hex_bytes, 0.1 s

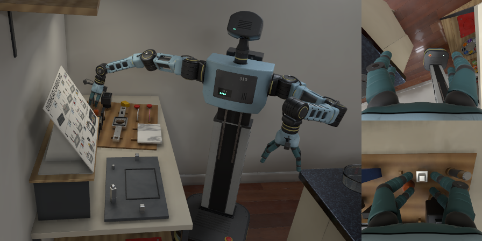R -446 907 1893, -26 97 -1, -4 0 100, 33, tips 19 -24 131, 19 24 131, -19 25 131, -19 -24 131. L 440 694 1071, 0 100 0, -95 0 31, 112, tips 19 66 131, 19 -66 131, -19 -66 131, -19 66 131. Base. Camera 978, 4 46 89, 100 -9 0

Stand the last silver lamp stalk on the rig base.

800800800800800800C3A8008407FD8007B17FF8007AA7FD8008507FF800800800800800800000800800800800800800800800800800800800800800800
